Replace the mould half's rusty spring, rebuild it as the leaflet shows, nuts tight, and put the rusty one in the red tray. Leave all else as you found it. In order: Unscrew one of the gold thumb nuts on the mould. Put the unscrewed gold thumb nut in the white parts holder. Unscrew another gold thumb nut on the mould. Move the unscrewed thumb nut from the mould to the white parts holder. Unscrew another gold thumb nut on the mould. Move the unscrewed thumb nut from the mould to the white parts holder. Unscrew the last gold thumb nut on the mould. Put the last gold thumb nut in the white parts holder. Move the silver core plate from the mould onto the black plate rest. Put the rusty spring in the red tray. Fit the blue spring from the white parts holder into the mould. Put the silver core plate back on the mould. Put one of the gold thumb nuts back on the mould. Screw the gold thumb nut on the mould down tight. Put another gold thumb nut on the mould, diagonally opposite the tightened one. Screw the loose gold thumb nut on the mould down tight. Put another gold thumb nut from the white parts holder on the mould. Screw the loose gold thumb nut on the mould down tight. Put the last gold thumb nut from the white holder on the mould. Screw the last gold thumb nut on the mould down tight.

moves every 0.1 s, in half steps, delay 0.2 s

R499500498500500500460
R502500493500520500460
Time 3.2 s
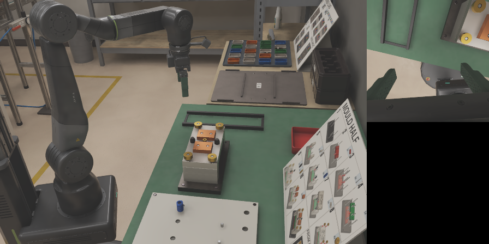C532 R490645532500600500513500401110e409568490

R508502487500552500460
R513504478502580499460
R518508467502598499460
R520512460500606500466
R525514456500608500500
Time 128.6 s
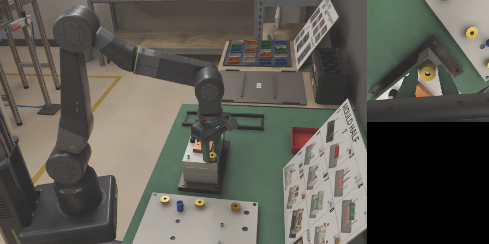C532 R510669463500600500420500441034e427571480

R498500501502620499500
R497498500502618499500
R497498500500618500500
R498498501500610500466
R498500501500570500500
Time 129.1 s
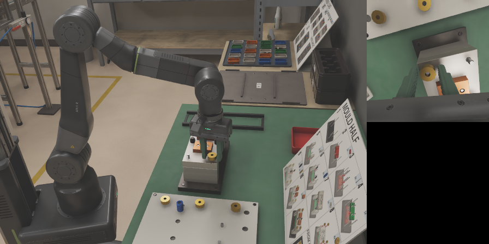C532 R510669463500600500412500547034e427571480

hold
hold
R498498501500492500500
R498498501500450500500
R498498501500404500500
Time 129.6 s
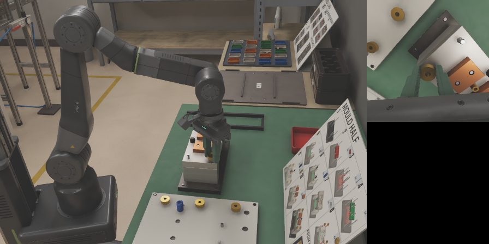C532 R510669463500600500438500578025e427571480

R498498501500384500500
R498498501500382500500
R498498501500382500500
R498498501500382500500
R498498501500380500500
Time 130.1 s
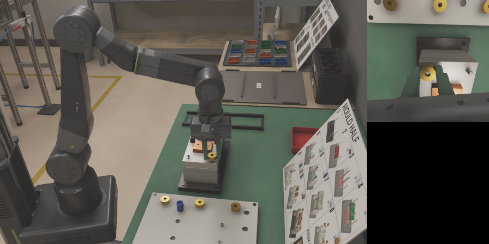C532 R510669463500600500400500498025e427571480

R498498501500380500500
R498498501500382500500
R498498501500382500500
R498498501500380500500
R497498500499380498500
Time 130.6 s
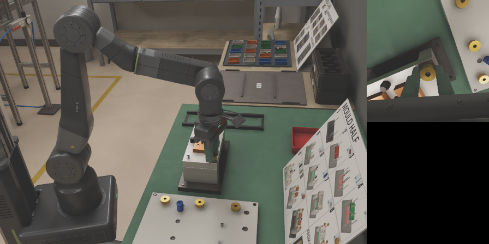C532 R510669463500600500469500405025e427571480

R497498500499382498500
R497498500500382500500
R498496501498380501500
R498496501497380500500
R498496501500382500500
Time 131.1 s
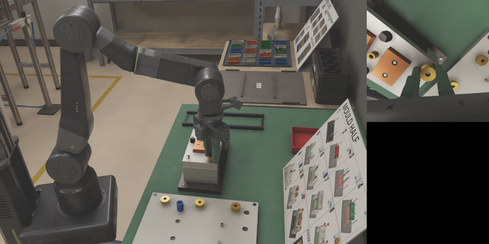C532 R510669463500600500572500431025e427571480

R497496500500382500500
R497494500499380498500
R497494500499380498500
R498494501500382500500
R498498501500382500500
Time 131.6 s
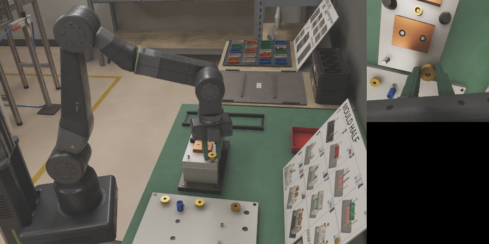C532 R510668463500600500597500525025e427571480

R500498500500382500500
R497498500500390500500
R497498500500430500500
hold
R498498501500496500500
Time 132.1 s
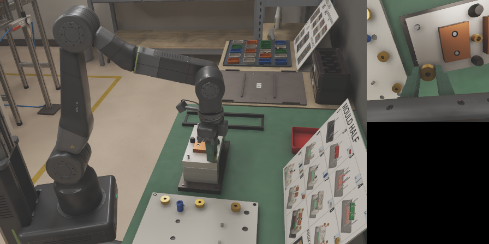C532 R510668463500600500527500596025e427571480

hold
R498496501500506500500
R499486498500530500500
R499476498500558500500
R499478488500580500500
R498486474500592500500
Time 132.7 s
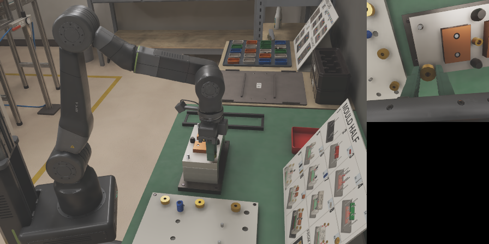C532 R510666463500600500538500593025e426571480

R502496459500596500500
R502506449500598500500
R502514446500600500500
R501518447499600498500
R501522447497598500500
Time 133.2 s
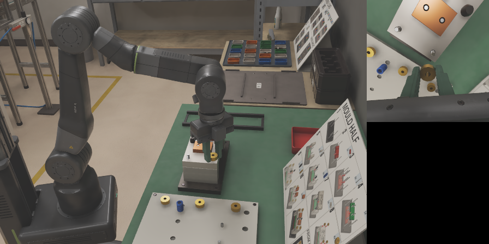C532 R510664455500600500592500539025e427571478

R500528450500598500500
R502534456500598500500
R500538460500600500500
R500546467500600500500
R499548476500598500500
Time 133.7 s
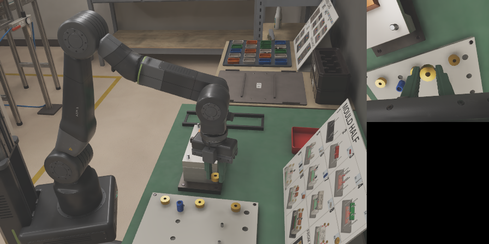C532 R511672441500600500586500449025e433574473

R499544486500598500500
R498538494500598500500
R497534500500588500500
R498532501499570498500
R498524501499540498500
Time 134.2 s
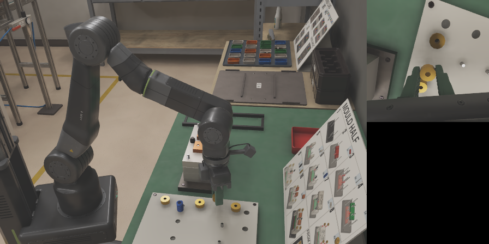C532 R511684435500600500509500400025e440577469

R498516501500514500510
hold
hold
hold
hold
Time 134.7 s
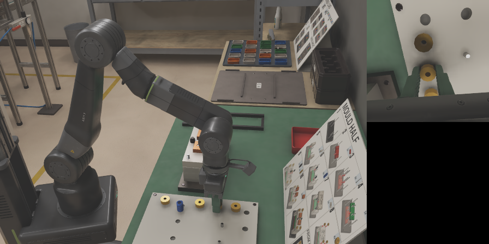C532 R511690435500600500475500403025e443578469

hold
R498478501
R498454501500496500540
R496428505500478500540
R496412511500454500540
R495398526500436500534
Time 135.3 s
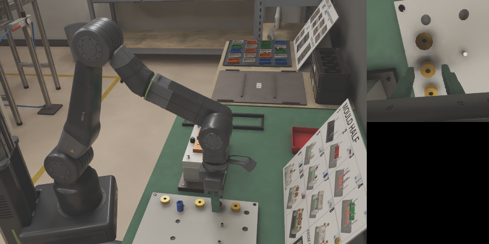C532 R511685435500600500477500403056e441577469

R492394543500426500500
R490406570500422500500
R488428591500422500500
R486458608500422500500
R484486619500422500500
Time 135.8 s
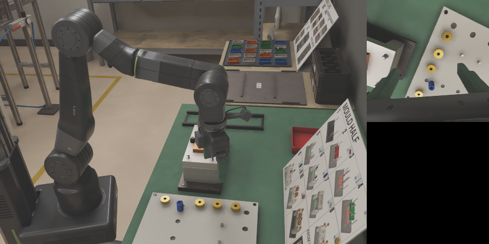C532 R510658447500600500542500409109e424571477

R484512622500422500500
R486530615501424502500
R489546598501432502500
R490558577502444499500
R492560543502468499500
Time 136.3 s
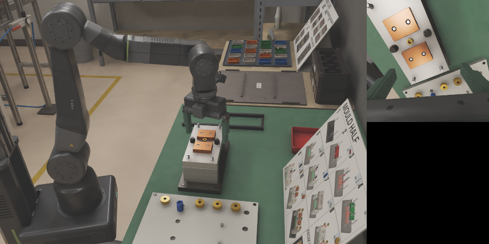C532 R506657475500600499589500455109e419569483

R498558514
R500550500
R499540498
R497530500
R497520500500500500460
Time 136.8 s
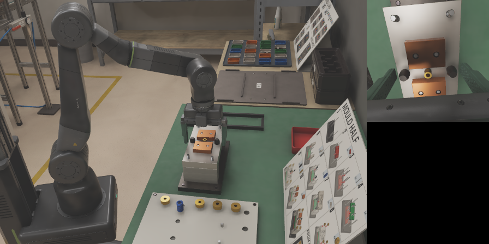C532 R505673486500600500598500480109e424571486

R499510498500500500460
R500502500500500500460
hold
hold
R497498500500500500490
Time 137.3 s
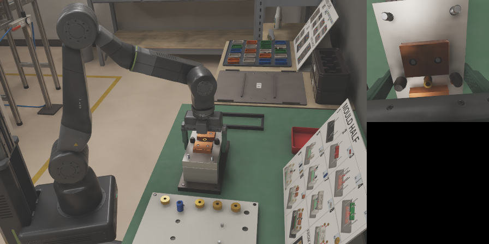C532 R505677486500600500598500480106e426571486

R497498500500500500490
R497498500500500500490
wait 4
R497482500
R497462500
R500436500
R501420504
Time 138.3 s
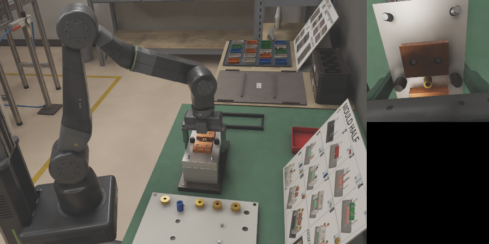C532 R505676486499600500598501480104e424571486

R505410526
R509420553
R513444575
R516468585
R519480588
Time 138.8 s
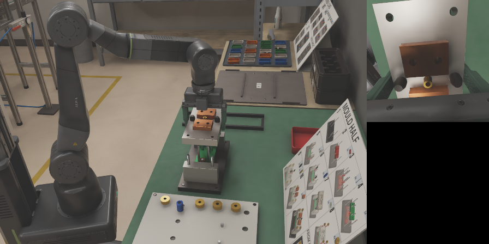C532 R507659496500600500598500480104e420570487

R517486590
R516494588
R516498588
R517504587
R516508585
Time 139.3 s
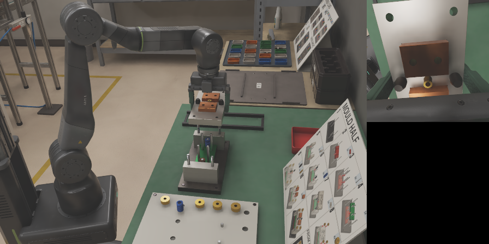C532 R512659518500600499598500480104e425572494

R515516584
R514520582
R516528578
R514536572
R511548562
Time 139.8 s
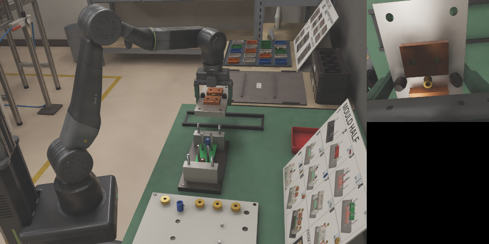C532 R516667541500600499598500480104e435577505

R510554550
R506554531
R502548513
R500536503
R500524500
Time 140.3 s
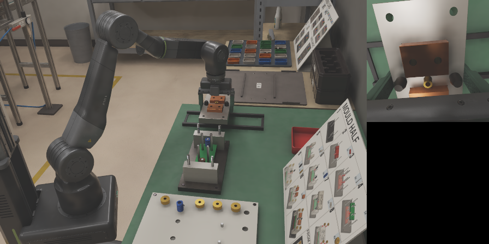C532 R519684555500600499598500480104e444585516

R499512498
R498514497502500499510
R498504497
R498502497
hold
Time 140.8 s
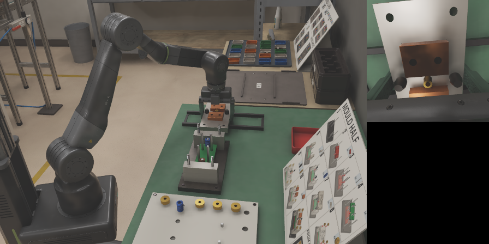C532 R520692555500600500598500480104e447587519

hold
hold
hold
hold
hold
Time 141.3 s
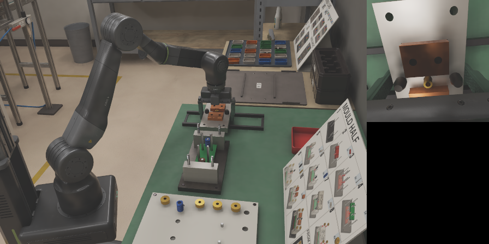C532 R520692555500600500598500480110e447587519

hold
R499480498
R499460498
R499442498
R497432492500500500460
R492422469500500500460
R486420441500500500460
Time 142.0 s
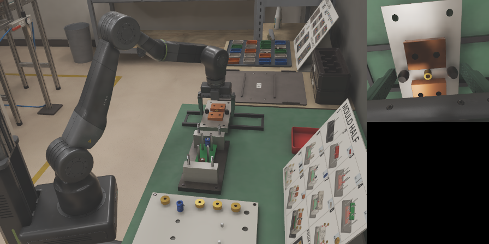C532 R520683555500600500598500480110e443584516

R481432412
R478448394498500501460
R475462384498500501460
R474470382500500500475
R474476382
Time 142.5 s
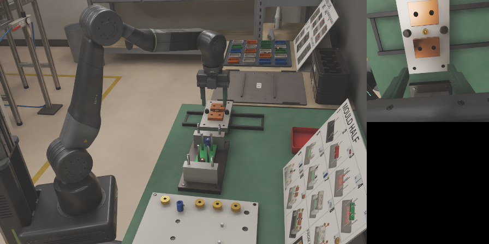C532 R516667537500600500598500480057e435577504

R475480379
R475486379
R475490379
R476496378
R475504379
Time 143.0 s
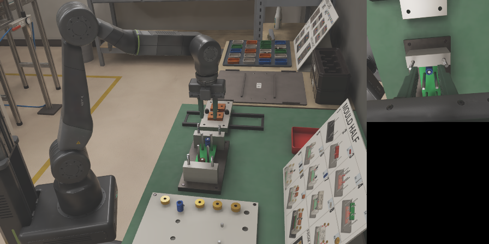C532 R508661502500600501598500480032e421570488

R476520388
R481536404
R491554444497500500500
R497564482
R499562498
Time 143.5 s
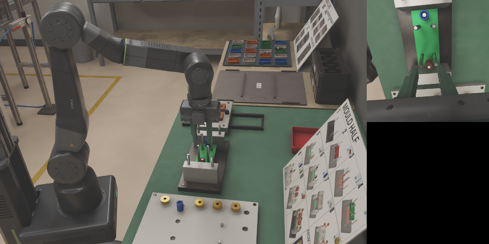C532 R502666473500600501598500480032e419569482

R498550501
R498536501
R498526501500500500468
R500512500
hold
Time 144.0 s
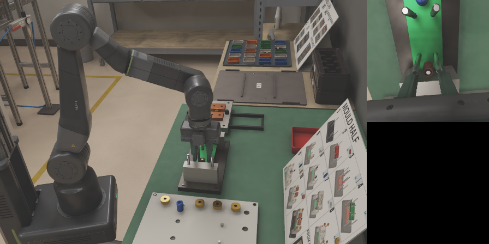C532 R502679473500600500598500480032e424571483

hold
hold
hold
hold
hold
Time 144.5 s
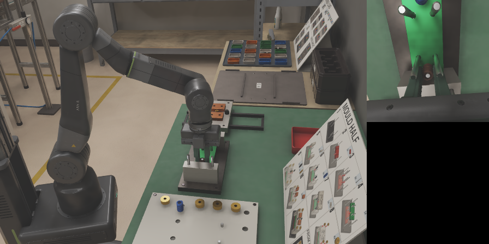C532 R502681473500600500598500480018e426571483

R497488500
R497474500
R497458500
R500444500
R500430500
R505420504
R538430517500504497500
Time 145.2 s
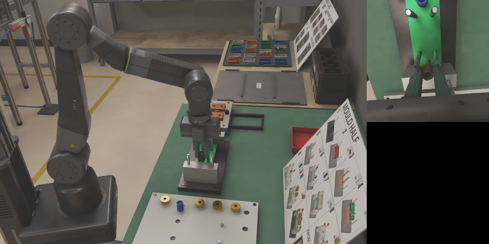C532 R503670473500600500598500480018e419569482

R576448531501510492500
R601470542502512489500
R609486546503512488500
R612498546505514486500
R612502546504514485500
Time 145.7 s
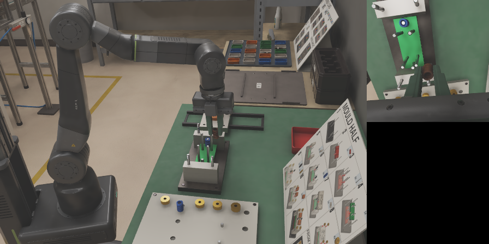C532 R520656479506600501596494473018e429572485

R612506546504514485500
R611510545505514484500
R611514545505514484500
R611516545506514485500
R611520545506514485500
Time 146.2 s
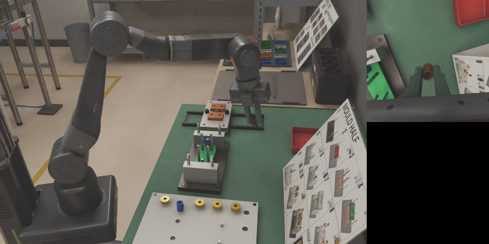C532 R548657491517598502591485462018e447580489

R609526543506514485500
R607534543506514485500
R600540540506512485500
R585544534506512485500
R565546527506514485500
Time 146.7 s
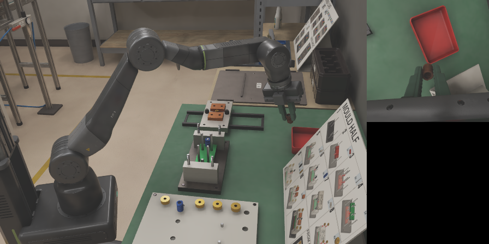C532 R578664502529595504583477449018e468596496

R539542516506512485500
R520532507506508488500
R506518501505506494500
hold
hold
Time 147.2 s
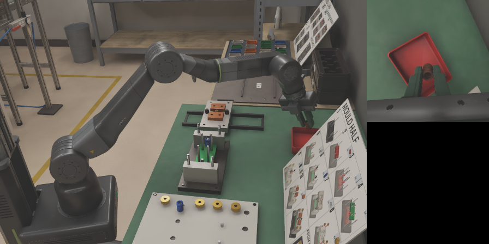C532 R593676509541591506573471439018e478606500

R499498498
R499502498
R499518498
R499534498
R499544498
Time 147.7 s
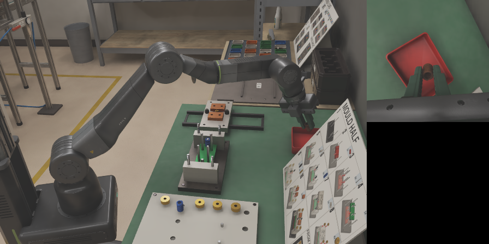C532 R594678508542591506573471438018e478606500

R498544501499500498500
R497536500
R497522500500500500514
R497510500
hold
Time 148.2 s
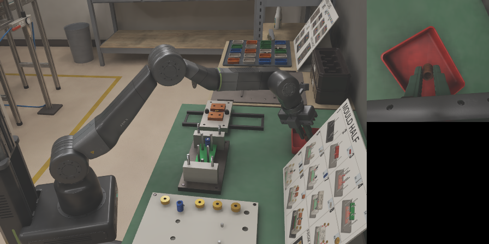C532 R594688509542591506573470438018e480609500

hold
R499498498
hold
hold
hold
R492484499
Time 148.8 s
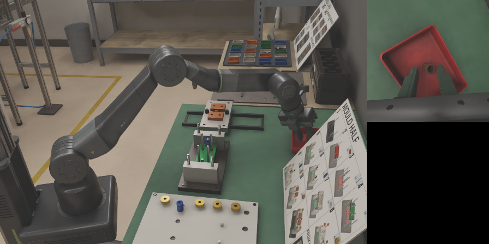C532 R594689508542591506573471438032e480609500

R486470498
R478456497
R472450493
R454444482497496502500
R434444465496494505500
R415450446496492508500
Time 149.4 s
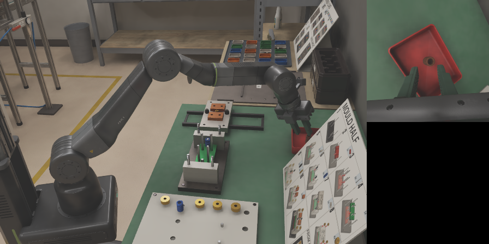C532 R589681508542591506573470438032e475603499

R404458435494490512500
R399466431494490512500
R396472428494490512500
R395478426494488512500
R395482426494488512500
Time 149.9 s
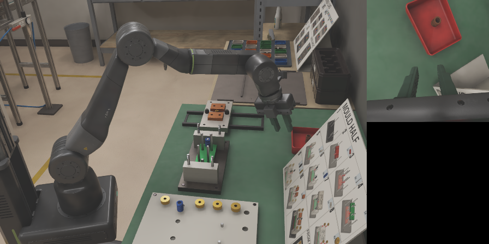C532 R567669494535594505579473445032e458586491

R397484425496490511500
R395486423496490511500
R395492423494488512500
R395496423495488514500
R395498423497490512500
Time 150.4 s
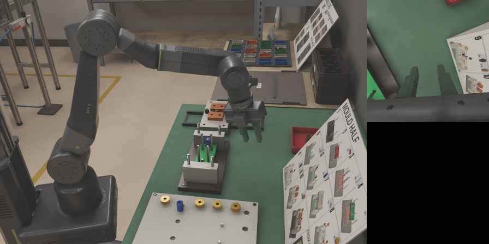C532 R536663471524597503588480456032e434574481

R395500423497490512500
R395506423494488512500
R397514422494488512500
R398522424497488512500
R403532427497490512500
